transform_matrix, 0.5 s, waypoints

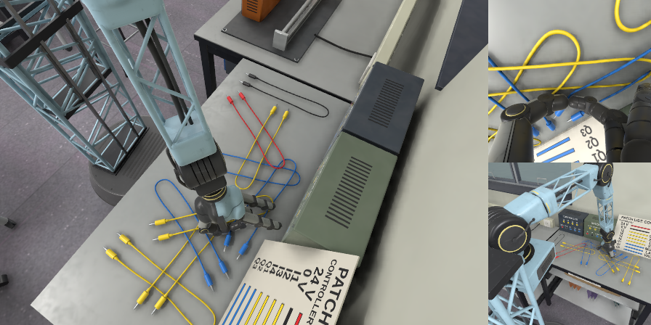R 734 -322 9, 27 -15 -95, 81 57 15, 0, tips 0 -14 159, 30 121 160, 0 7 161, -30 121 160. Camera 811 -469 712, -15 44 -89, 93 37 3
matrix: -0.520 0.809 0.273 0.734 0.809 0.569 -0.145 -0.322 -0.273 0.146 -0.951 0.009; gripper: 0.000; thumb: 0.000 -0.014 0.159; index: 0.030 0.121 0.160; middle: 0.000 0.007 0.161; ring: -0.030 0.121 0.160

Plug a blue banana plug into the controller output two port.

matrix: -0.520 0.809 0.274 0.733 0.809 0.569 -0.145 -0.322 -0.273 0.146 -0.951 0.010; thumb: 0.000 -0.005 0.158; index: 0.030 0.125 0.157; middle: 0.000 0.003 0.160; ring: -0.030 0.125 0.157
